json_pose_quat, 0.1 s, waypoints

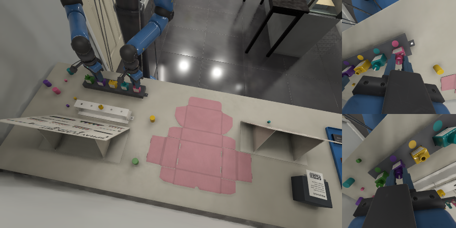R 312 -72 92, 0 0 -100, 43 90 0, 22. L 310 144 93, 0 0 -100, 54 84 0, 21. Base. Camera 813 396 827, -44 -3 -90, -18 98 6
{"right": {"position": [0.312, -0.072, 0.092], "rotation": [0.000, -0.219, -0.976, 0.002], "gripper": 0.022}, "left": {"position": [0.310, 0.144, 0.093], "rotation": [0.002, -0.279, -0.960, 0.001], "gripper": 0.021}, "base": [0.000, 0.000, 0.000]}

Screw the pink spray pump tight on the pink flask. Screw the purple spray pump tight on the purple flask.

{"right": {"position": [0.313, -0.072, 0.093], "rotation": [0.000, -0.352, -0.936, 0.002], "gripper": 0.012}, "left": {"rotation": [0.002, -0.410, -0.912, 0.001], "gripper": 0.012}}
